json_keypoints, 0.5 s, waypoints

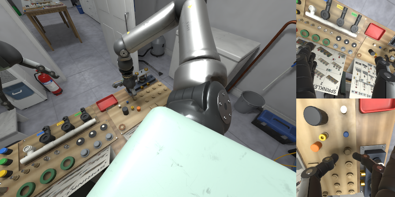R 441 -395 84, 0 0 -100, 94 -35 0, 30, tips 0 -25 145, 23 101 131, 0 23 146, -23 103 129. L 556 -68 363, 0 0 -100, 0 -100 0, 126, tips 0 76 145, 23 -74 147, 0 -74 147, -23 -74 147. Camera 95 -67 623, 33 -52 -79, -84 -54 0
{"right": {"points": [440.1, -395.4, 204.2, 417.4, -386.5, 84.1, 463.9, -403.9, 84.3], "thumb": [0.0, -24.8, 144.8], "index": [23.0, 100.6, 131.0], "middle": [0.0, 22.6, 146.4], "ring": [-23.0, 102.7, 129.1]}, "left": {"points": [556.5, -68.0, 483.0, 556.2, -140.7, 362.8, 556.2, 5.4, 363.2], "thumb": [0.0, 75.8, 144.9], "index": [23.0, -74.1, 146.5], "middle": [0.0, -74.1, 146.5], "ring": [-23.0, -74.1, 146.5]}}

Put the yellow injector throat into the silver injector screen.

{"right": {"points": [398.1, -347.5, 191.1, 375.4, -337.0, 71.1, 421.2, -356.8, 71.2], "thumb": [0.0, -25.4, 144.8], "index": [23.0, 103.6, 128.0], "middle": [0.0, 23.2, 146.3], "ring": [-23.0, 102.3, 129.9]}, "left": {"points": [556.8, -67.7, 483.0, 556.5, -140.3, 362.7, 556.6, 5.8, 363.2]}}
